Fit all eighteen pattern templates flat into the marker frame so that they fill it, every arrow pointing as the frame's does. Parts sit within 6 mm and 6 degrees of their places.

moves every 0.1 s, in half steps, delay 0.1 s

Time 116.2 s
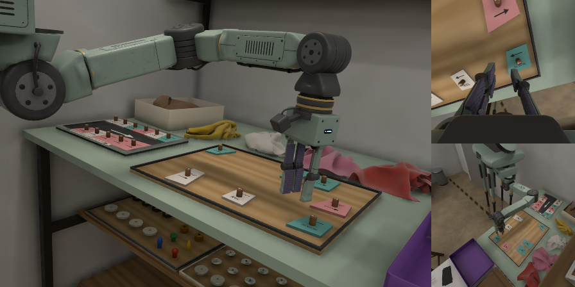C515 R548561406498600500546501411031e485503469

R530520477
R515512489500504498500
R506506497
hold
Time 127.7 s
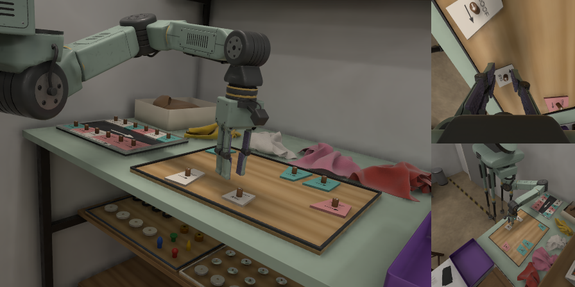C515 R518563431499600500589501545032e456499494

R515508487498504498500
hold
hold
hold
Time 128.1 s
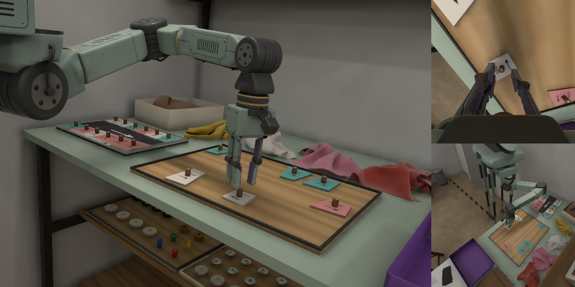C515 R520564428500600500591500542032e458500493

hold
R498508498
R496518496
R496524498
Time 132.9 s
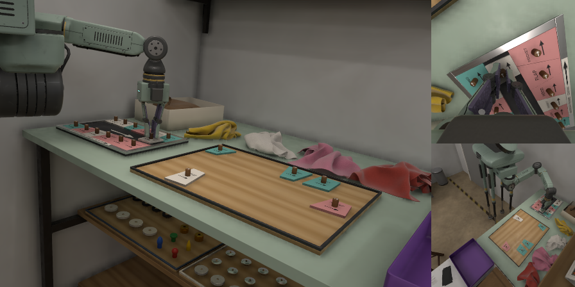C515 R457567517500600500410500457011e370499492

R502502500
R504502500
R504504500
R502506500
R500508498
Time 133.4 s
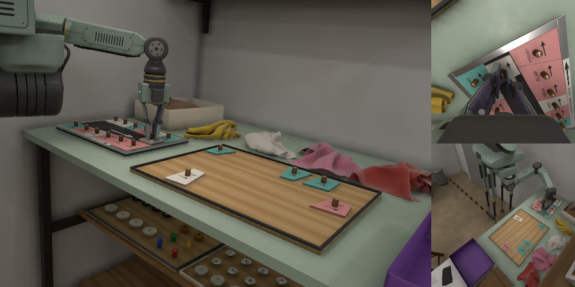C515 R457568517500600500410500457011e371500493

R500508498
R500504498
R504502496
R506500497
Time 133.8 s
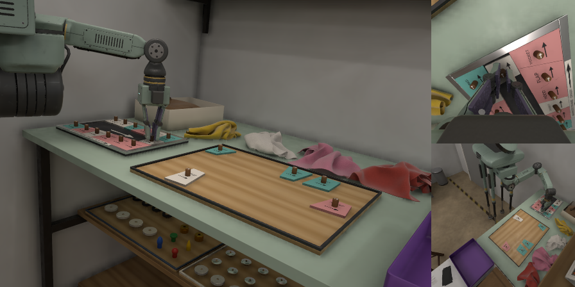C515 R457569517500600500410500457011e371500493

R506500497
R504500498
R502502498
hold
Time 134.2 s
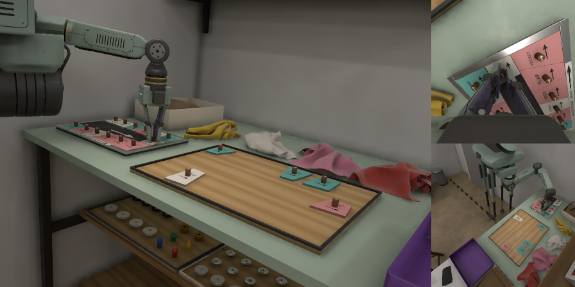C515 R458569516500600500410500457011e371500493

hold
hold
R502500500500500500521
hold
hold
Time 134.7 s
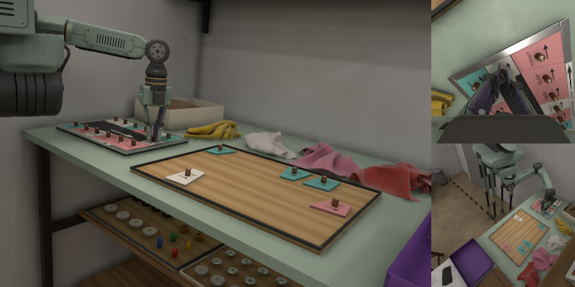C515 R459569516499600500410500457021e372500493

hold
hold
hold
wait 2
R500494498
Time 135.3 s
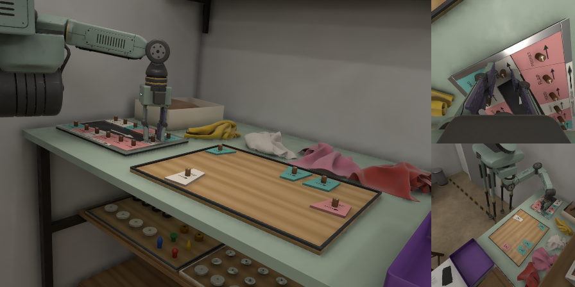C515 R458569516500600500410500457032e372500493

R502486496
R511472491500502500500
R522462482500508500500
R541460468500516500500
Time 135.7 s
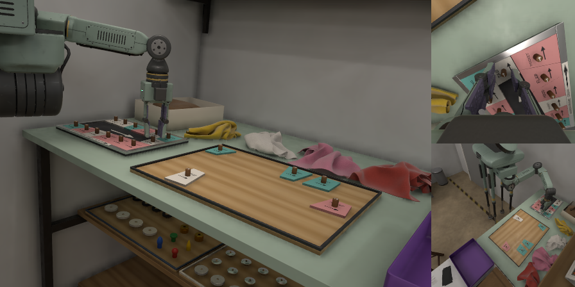C515 R461564514500600500409500459032e373497493

R559468454500524500500
R581478436498532500500
R592490425500538500500e580520540
R599494417500542500500e596536546
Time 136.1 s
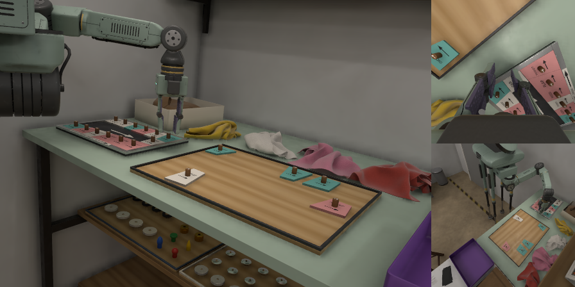C515 R476559502500600500402500479032e386496499

R603498416500544500500e607530539
R607500414498542500500e618508524
R614502409498544500500e631500513
R614504409500544498500e634500503
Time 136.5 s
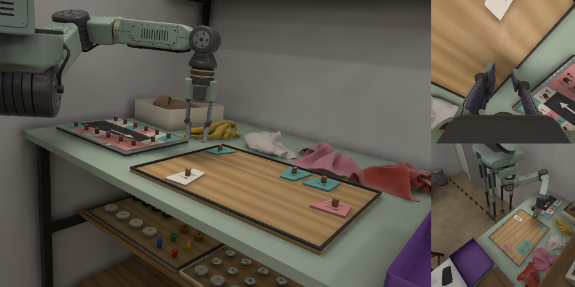C515 R498559484499600500401499511032e411499504

R611502411500544498500e631506495
R609502410500544498500
R603500414500542498500
R603498412500544498500
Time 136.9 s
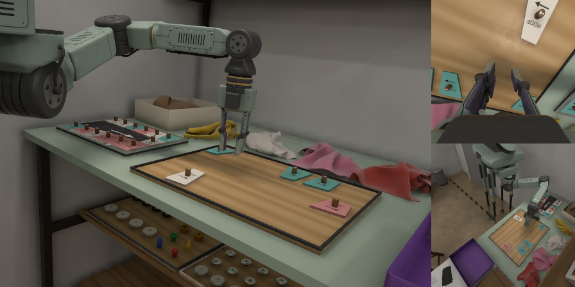C515 R524559463499600500410499544032e439500501

R603500416498544498500
R605500418498544498500
R607498416500544498500
R605500416500544498500
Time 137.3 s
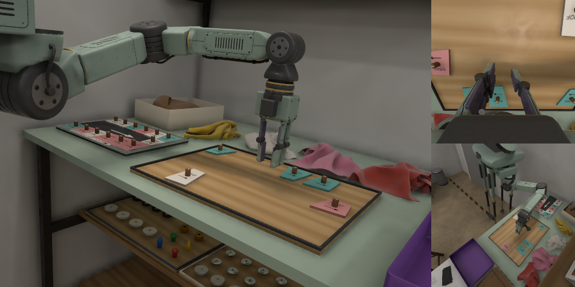C515 R543559448499600500426499568032e464502490

R600502420500542498500
R598510425500540498500
R591516433500536498500
R571520449500528496500
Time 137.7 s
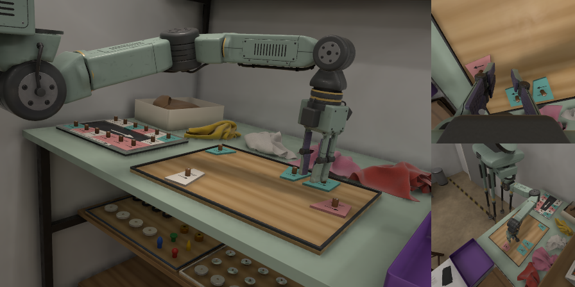C515 R564561430498600500451499587032e483506473

R550520465500520496500
R528516481498512498500
R515512491
R506506501500500498500
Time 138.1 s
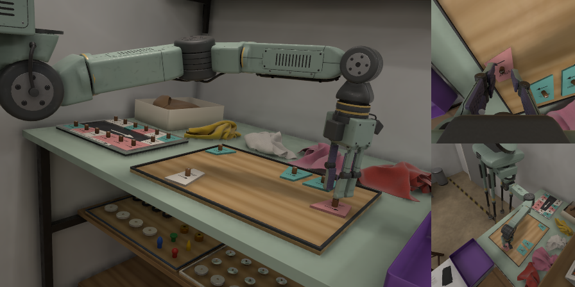C515 R570564426499600500457500590032e489509466

hold
hold
R502510500
R502518500
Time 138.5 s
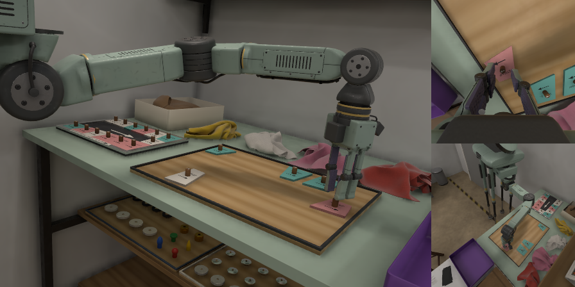C515 R570565426500600500457500590032e489509466

R502524500
R502522502500500500476
R500518502
R500510500
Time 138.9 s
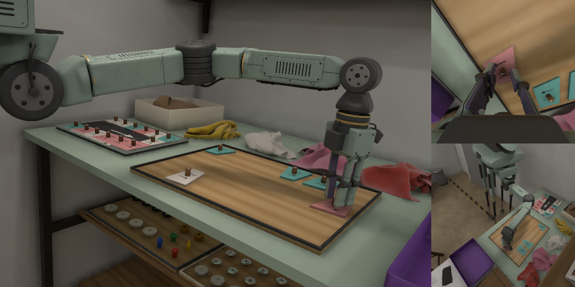C515 R570569426500600500457500590025e489511466

hold
R502500500
hold
hold
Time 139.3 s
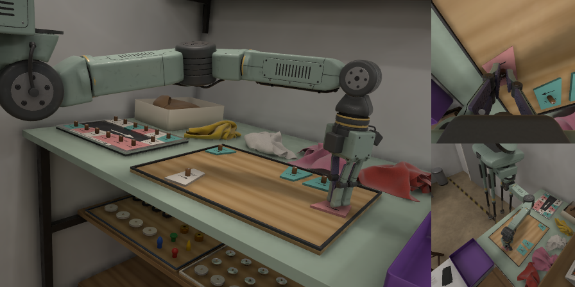C515 R570570426500600500457500590011e489511466

R498494500500500500496
R498486502
R489474507
R479466514
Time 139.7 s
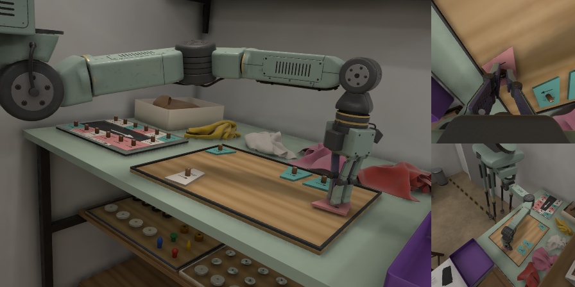C515 R570567427500600500457500590011e489510467

R461460528
R443460543
R421470562
R402482575
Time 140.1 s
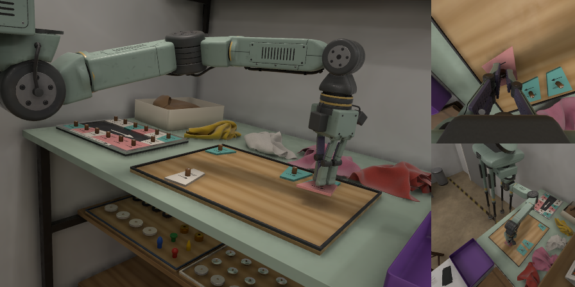C515 R558560435501600500457500590011e479505478

R391492582
R389498581500502502500
R387502585
R387504587
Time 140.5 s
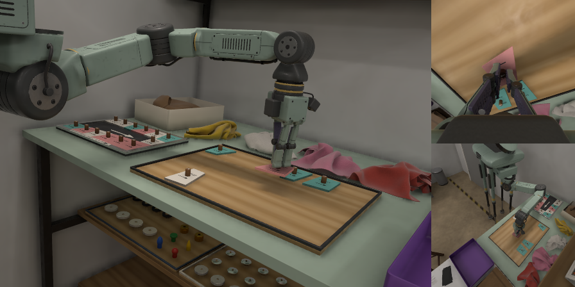C515 R536559452501600500458500591011e456502495

R395500586
R397498588
R392500592
R388504595
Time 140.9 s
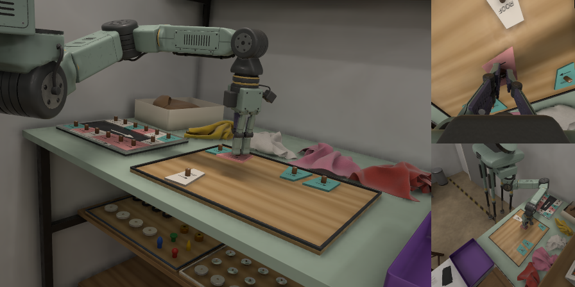C515 R514559470501600500458500591011e430503504

R390506594
R395504590
R393500590
R389496589
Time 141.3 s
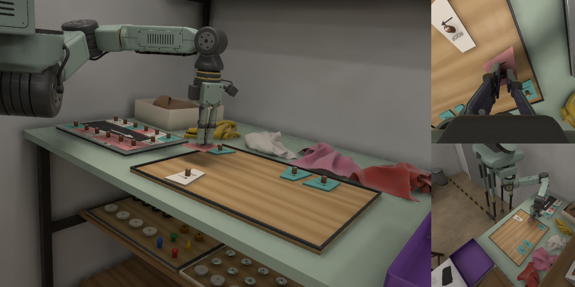C515 R488559491501600500458500591011e402505505

R391496586
R393496584500502502500
R395498582e406524471
R395500582
